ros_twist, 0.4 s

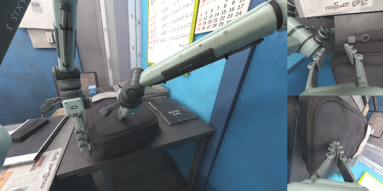R 469 304 903, 37 54 -76, 43 62 65, 0. L 325 369 860, -13 -21 -97, 55 80 -25, 64. Camera 150 41 1162, 83 41 -38, 44 -90 0

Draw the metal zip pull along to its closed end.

right_twist: {linear: {x: 0.000, y: 0.000, z: 0.000}, angular: {x: 0.00, y: 0.00, z: 0.00}}
right_gripper: {position: 0.000}
left_twist: {linear: {x: -0.004, y: -0.004, z: -0.022}, angular: {x: 0.00, y: 0.00, z: 0.00}}
left_gripper: {position: 0.024}
